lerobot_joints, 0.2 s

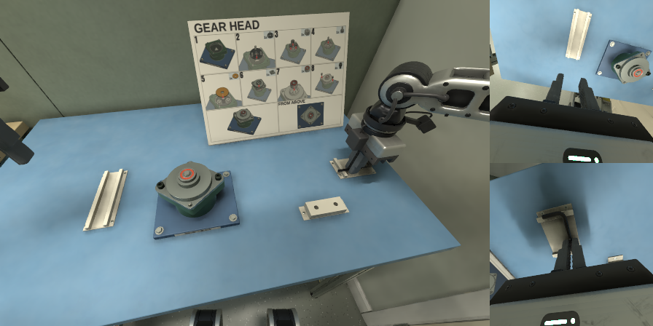R joints 96 58 -106 106 -90 79 -52, 429 -267 23, 0 0 -100, -98 -18 0, 6. L joints 148 77 -119 128 117 -104 61, 292 304 212, 0 0 -100, 17 -99 0, 30. Torso joints 381. Base. Camera 118 0 392, 66 -1 -75, -1 -100 0
{"right_j1.pos": 95.9, "right_j2.pos": 57.8, "right_j3.pos": -105.7, "right_j4.pos": 106.3, "right_j5.pos": -90.2, "right_j6.pos": 78.9, "right_j7.pos": -52.0, "right_grip.pos": 5, "left_j1.pos": 147.8, "left_j2.pos": 76.6, "left_j3.pos": -119.2, "left_j4.pos": 127.7, "left_j5.pos": 116.5, "left_j6.pos": -104.1, "left_j7.pos": 60.9, "left_grip.pos": 28, "t1.pos": 381.0, "forward.pos": 0.0, "left.pos": 0.0, "turn_left.pos": 0.0}

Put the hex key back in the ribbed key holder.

{"right_j1.pos": 95.9, "right_j2.pos": 57.9, "right_j3.pos": -105.6, "right_j4.pos": 106.5, "right_j5.pos": -90.3, "right_j6.pos": 78.8, "right_j7.pos": -51.9, "right_grip.pos": 0, "left_j1.pos": 147.8, "left_j2.pos": 76.6, "left_j3.pos": -119.2, "left_j4.pos": 127.7, "left_j5.pos": 116.5, "left_j6.pos": -104.1, "left_j7.pos": 60.9, "left_grip.pos": 28, "t1.pos": 380.8, "forward.pos": -0.2, "left.pos": 0.0, "turn_left.pos": 0.0}
